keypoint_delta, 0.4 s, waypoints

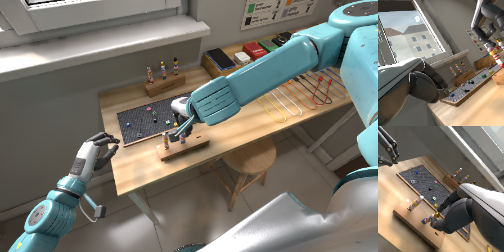R -17 424 308, -1 100 -1, -46 1 89, 11, tips 15 28 124, 15 66 126, 7 44 71. L -223 467 280, 32 59 74, 0 79 -62, 2, tips 15 -38 124, 21 -55 125, 4 -56 125. Base. Camera 522, 0 80 60, 100 0 0

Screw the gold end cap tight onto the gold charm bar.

R498499500505500499492500502t500500500i500500500m500500503 L500500500500496503500504497t500500500i500500500m500500500 B500500500
